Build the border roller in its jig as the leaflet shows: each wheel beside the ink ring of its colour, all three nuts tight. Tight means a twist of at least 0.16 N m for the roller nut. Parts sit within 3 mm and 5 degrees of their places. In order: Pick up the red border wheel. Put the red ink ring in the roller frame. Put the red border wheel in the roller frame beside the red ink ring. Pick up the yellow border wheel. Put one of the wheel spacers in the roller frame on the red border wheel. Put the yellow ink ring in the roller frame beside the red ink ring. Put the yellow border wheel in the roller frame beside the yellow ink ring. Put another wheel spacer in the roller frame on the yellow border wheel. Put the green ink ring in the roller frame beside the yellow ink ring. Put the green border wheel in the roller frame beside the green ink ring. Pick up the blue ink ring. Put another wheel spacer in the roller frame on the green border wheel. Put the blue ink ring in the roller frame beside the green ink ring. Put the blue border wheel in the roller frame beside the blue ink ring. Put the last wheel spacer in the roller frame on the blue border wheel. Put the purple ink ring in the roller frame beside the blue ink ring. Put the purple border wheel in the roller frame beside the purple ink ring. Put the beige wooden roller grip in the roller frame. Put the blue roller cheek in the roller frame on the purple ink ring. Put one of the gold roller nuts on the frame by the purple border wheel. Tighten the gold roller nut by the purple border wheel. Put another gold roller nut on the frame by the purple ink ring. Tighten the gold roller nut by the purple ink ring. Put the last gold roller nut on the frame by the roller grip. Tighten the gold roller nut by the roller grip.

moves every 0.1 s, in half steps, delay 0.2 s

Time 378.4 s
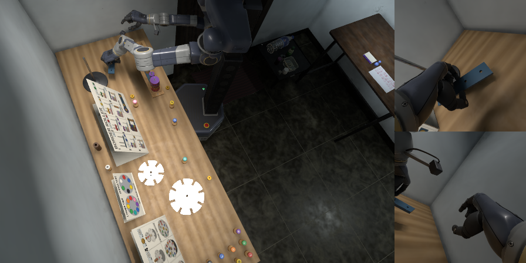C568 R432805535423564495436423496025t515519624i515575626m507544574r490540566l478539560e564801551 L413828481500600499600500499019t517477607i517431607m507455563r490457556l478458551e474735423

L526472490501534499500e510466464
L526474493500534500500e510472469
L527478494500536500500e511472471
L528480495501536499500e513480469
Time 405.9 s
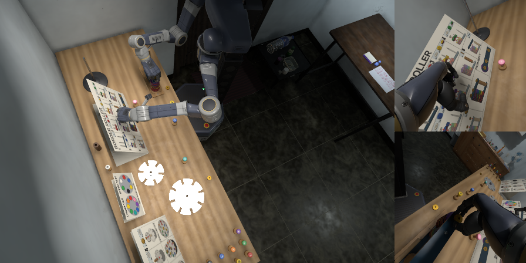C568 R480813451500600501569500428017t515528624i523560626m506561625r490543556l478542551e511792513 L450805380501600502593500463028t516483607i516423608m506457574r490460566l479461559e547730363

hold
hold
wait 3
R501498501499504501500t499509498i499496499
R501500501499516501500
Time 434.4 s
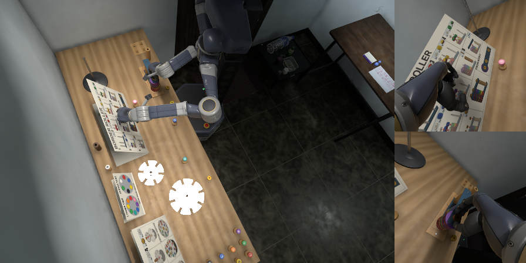C568 R479812451500600499433501574025t514527624i525565626m506567625r490542556l478542551e555778486 L450805379501600502593500463028t516483607i516423608m507457574r490460566l479461559e547729363

R500498503500394500500l500500504e456592606
R503498503500394500500i500499500r500500504l500499502e435578606
R504500504500394500500m500501500r500500502l500500502
R504502504501394499500r500500502
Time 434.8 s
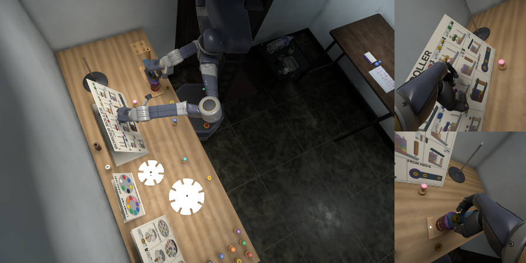C568 R479811451500600500400500502032t515524624i524571625m506570625r490541563l478540556e548796509 L450805380501600502593500463028t516483607i516423608m506457574r490460566l479461559e547729363

R503500503499394499500
R503500503499394499500l500500502
R498500504499394499500
R497500503499394499500
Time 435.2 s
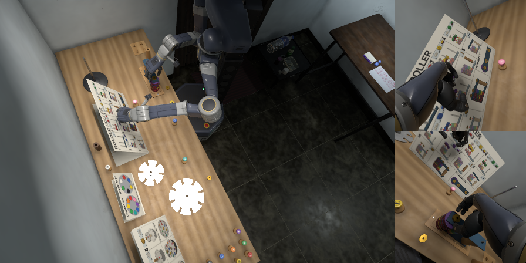C568 R480811451500600501431500428032t515524624i524570625m506570625r490541565l478540558e542801518 L450805380501600502593500463028t516483607i516423608m506457574r490460566l479461559e547730363

R497500503499396499500l501499501
R497504503500394500500
R498510504501396499500
R498510504500412497500e441466462
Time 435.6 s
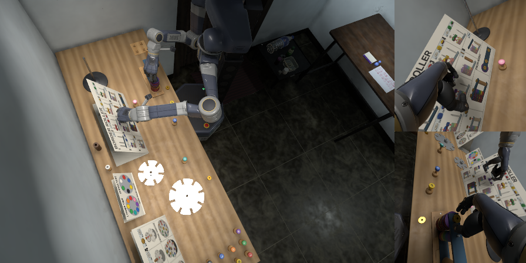C568 R479812451499600500495500400032t515524624i524570625m506570625r490541566l478539560e534798513 L450805380501600502593500463028t516483607i516423608m507457574r490460566l479461559e547730363

R500508503499434499500e457472471
R501504501500464500500
R501500504500488500500
hold
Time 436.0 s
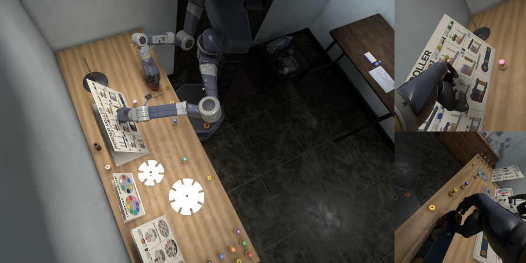C568 R479814451500600500561500421032t515524624i524570625m506570625r490541566l479539560e520791505 L450805379501600502593500463028t516483607i516423608m506457574r490460566l479461559e547729363

hold
R501500501
hold
Rt500503500i500497500m500496500
